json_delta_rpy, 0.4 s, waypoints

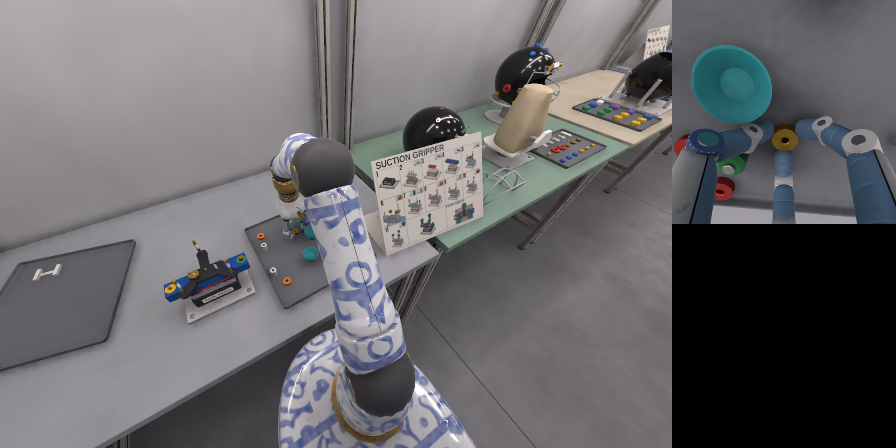R 572 -53 19, 0 0 -100, 34 94 0, 24, tips 0 -19 146, 18 10 146, -17 10 146. Base. Head -30 47. Camera 9 111 658, 59 -34 -73, -50 -87 0

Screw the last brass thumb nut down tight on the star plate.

{"arm": {"position": {"x": -0.1, "y": 0.0, "z": -0.7}, "grip": 0.03, "thumb": {"thumb_x": 0.0, "thumb_y": 7.9, "thumb_z": -2.9}, "index": {"index_x": -8.9, "index_y": -5.6, "index_z": -3.9}, "middle": {"middle_x": 9.7, "middle_y": -5.5, "middle_z": -3.9}}, "base": {"forward": 0.0, "left": 0.3, "turn_left": 0.0}}
